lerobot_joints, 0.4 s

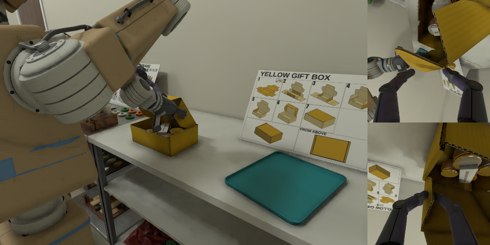R joints 121 -8 -124 127 -81 -44 126, 463 -98 932, 84 9 -54, -19 97 -14, 0, tips 0 -7 145, 0 7 146. L joints 109 32 -109 85 -22 42 15, 468 40 1009, -5 -84 -54, 91 18 -37, 59, tips 0 38 146, 0 -37 146. Torso joints 420. Base. Camera -102 -608 1178, 71 62 -33, 65 -76 -3
{"right_j1.pos": 121.4, "right_j2.pos": -7.7, "right_j3.pos": -123.8, "right_j4.pos": 127.0, "right_j5.pos": -81.3, "right_j6.pos": -43.9, "right_j7.pos": 126.4, "right_grip.pos": 0, "right_thumb_x.pos": 0.0, "right_thumb_y.pos": -7.2, "right_thumb_z.pos": 145.4, "right_index_x.pos": 0.0, "right_index_y.pos": 7.0, "right_index_z.pos": 146.3, "left_j1.pos": 108.7, "left_j2.pos": 32.0, "left_j3.pos": -108.8, "left_j4.pos": 85.1, "left_j5.pos": -22.5, "left_j6.pos": 42.2, "left_j7.pos": 15.1, "left_grip.pos": 47, "left_thumb_x.pos": 0.0, "left_thumb_y.pos": 38.2, "left_thumb_z.pos": 145.5, "left_index_x.pos": 0.0, "left_index_y.pos": -37.3, "left_index_z.pos": 146.5, "t1.pos": 420.0, "forward.pos": 0.0, "left.pos": 0.0, "turn_left.pos": 0.0}

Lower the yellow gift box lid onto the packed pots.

{"right_j1.pos": 121.1, "right_j2.pos": -7.5, "right_j3.pos": -123.8, "right_j4.pos": 126.6, "right_j5.pos": -80.8, "right_j6.pos": -43.9, "right_j7.pos": 125.6, "right_grip.pos": 0, "right_thumb_x.pos": 0.0, "right_thumb_y.pos": 5.0, "right_thumb_z.pos": 139.4, "right_index_x.pos": 0.0, "right_index_y.pos": -11.1, "right_index_z.pos": 137.2, "left_j1.pos": 108.9, "left_j2.pos": 33.8, "left_j3.pos": -109.5, "left_j4.pos": 89.8, "left_j5.pos": -21.2, "left_j6.pos": 37.1, "left_j7.pos": 11.1, "left_grip.pos": 44, "left_thumb_x.pos": 0.0, "left_thumb_y.pos": 38.2, "left_thumb_z.pos": 146.5, "left_index_x.pos": 0.0, "left_index_y.pos": -36.2, "left_index_z.pos": 146.5, "t1.pos": 419.9, "forward.pos": 0.0, "left.pos": 0.0, "turn_left.pos": 0.0}
